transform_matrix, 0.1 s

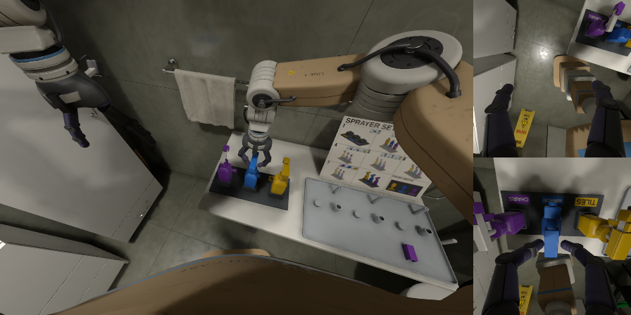R 426 -76 209, 1 0 -100, -29 -96 0, 27, tips 0 -22 145, 0 22 146. L 343 258 426, 0 0 -100, 0 -100 0, 126, tips 0 75 146, 0 -74 147. Base. Camera 92 -1 684, 61 -2 -79, -3 -100 0
right matrix: 0.958 -0.288 0.010 0.426 -0.288 -0.958 -0.001 -0.076 0.010 -0.002 -1.000 0.209; gripper: 0.027; thumb: 0.000 -0.022 0.145; index: 0.000 0.022 0.146
left matrix: 1.000 0.000 -0.002 0.343 0.000 -1.000 0.001 0.258 -0.002 -0.001 -1.000 0.426; gripper: 0.126; thumb: 0.000 0.075 0.146; index: 0.000 -0.074 0.147
base: 0.000 0.000 0.000

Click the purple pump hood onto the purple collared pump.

right matrix: 0.958 -0.288 0.010 0.426 -0.288 -0.958 0.000 -0.077 0.010 -0.003 -1.000 0.221; gripper: 0.029; thumb: 0.000 -0.024 0.145
left matrix: 1.000 0.000 -0.002 0.343 0.000 -1.000 0.000 0.258 -0.002 0.000 -1.000 0.426
